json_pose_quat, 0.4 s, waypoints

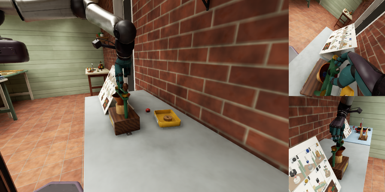R 442 -283 218, -1 0 -100, 46 89 0, 44, tips 15 17 124, 23 76 126, 6 76 125, -10 40 64, -21 39 59. Base. Camera 98 -793 348, 67 68 -31, 71 -71 -2
{"arm": {"position": [0.442, -0.283, 0.218], "rotation": [0.008, -0.238, -0.971, -0.001], "gripper": 0.044, "thumb": [0.015, 0.017, 0.124], "index": [0.023, 0.076, 0.126], "middle": [0.006, 0.076, 0.125], "ring": [-0.010, 0.040, 0.064], "little": [-0.021, 0.039, 0.059]}, "base": [0.000, 0.000, 0.000]}

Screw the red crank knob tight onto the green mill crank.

{"arm": {"position": [0.442, -0.283, 0.230], "middle": [0.007, 0.076, 0.125], "ring": [-0.010, 0.040, 0.066], "little": [-0.021, 0.039, 0.060]}}
